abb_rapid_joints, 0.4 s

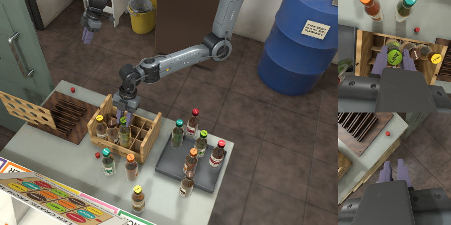R joints -11 27 -13 115 -36 -73 73, 406 -252 1125, 39 -8 -92, -21 -98 0, 15. L joints 13 10 -22 82 1 -76 45, 551 209 1087, 32 14 -94, 41 -91 0, 29. Torso joints 788. Base. Camera 968 822 2134, -45 -40 -80, -73 68 6
T_ROB_R: MoveAbsJ [-10.8,27.4,-13.3,114.7,-36.1,-73.0,72.5], vmax, fine, tool0;
T_ROB_R: g_MoveTo 14.8;
T_ROB_L: MoveAbsJ [12.9,10.3,-22.2,82.0,0.9,-76.1,45.3], vmax, fine, tool0;
T_ROB_L: g_MoveTo 29.3;
Set_torso [787.9];
Set_base [0.0,0.0,0.0];

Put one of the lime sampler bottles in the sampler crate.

T_ROB_R: MoveAbsJ [-10.7,27.4,-13.3,114.7,-36.1,-73.0,72.5], vmax, fine, tool0;
T_ROB_L: MoveAbsJ [14.0,9.4,-23.9,72.6,2.1,-68.1,45.7], vmax, fine, tool0;
T_ROB_L: g_MoveTo 17.6;
Set_base [0.1,0.1,0.0];
